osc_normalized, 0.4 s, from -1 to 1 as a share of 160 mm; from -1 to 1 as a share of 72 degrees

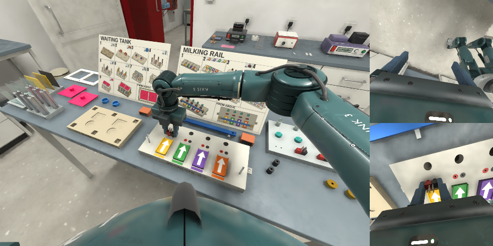R 478 53 51, 0 0 -100, -37 -93 0, 31. L 217 471 206, 0 0 -100, -19 -98 0, 110. Base. Head 0 45. Camera 110 0 474, 70 0 -71, 0 -100 0

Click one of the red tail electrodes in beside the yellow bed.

[-0.001, -0.006, -0.060, 0.000, 0.000, 0.000, 0.62, 0.000, 0.000, 0.000, 0.000, 0.000, 0.000, -1.00, 0.000, 0.000, 0.000, 0.000, 0.000]
